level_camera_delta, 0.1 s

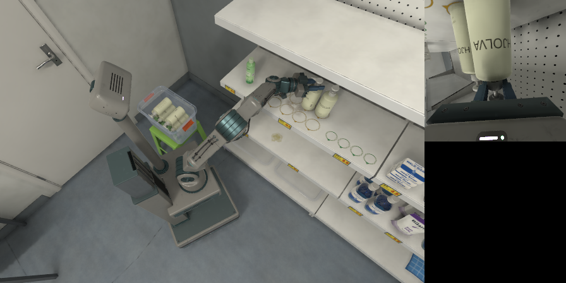R 425 833 713, 99 11 4, -4 0 100, 28. Base. Camera 1890, -8 88 46, 100 9 0

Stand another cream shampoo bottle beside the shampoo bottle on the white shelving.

R500500500500499500490 B500500500
